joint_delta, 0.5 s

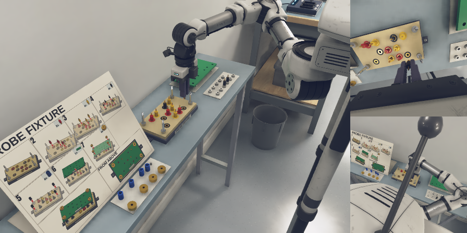R joints 55 107 -84 123 -73 86 -112, 631 61 97, 0 0 -100, 1 -100 0, 12. Torso joints 631. Base. Camera 176 874 710, 41 -67 -61, -86 -51 -1

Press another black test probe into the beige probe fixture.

R490473449510448468511488 B500500500
